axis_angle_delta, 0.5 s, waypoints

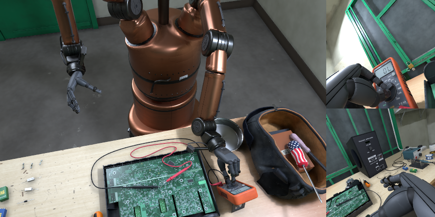R 429 -364 181, 72 59 -37, 63 -78 -1, 81, tips 13 -10 103, 18 89 104, 3 89 105, -11 90 102. L 776 53 68, 84 0 -54, -50 -36 -78, 0, tips 13 -33 104, 14 -47 105, 5 -38 54, -8 -35 47. Camera 1043 -228 895, -59 12 -80, 21 98 0

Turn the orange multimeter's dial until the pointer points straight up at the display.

right position: 0.0 0.0 0.0
left position: 0.0 0.0 -0.1; rotation: 0.66 0.06 -0.75 18.5; thumb: 0.3 -1.8 -0.8; index: 0.4 1.8 -0.9; middle: 0.0 0.0 0.0; ring: 0.0 0.0 0.0
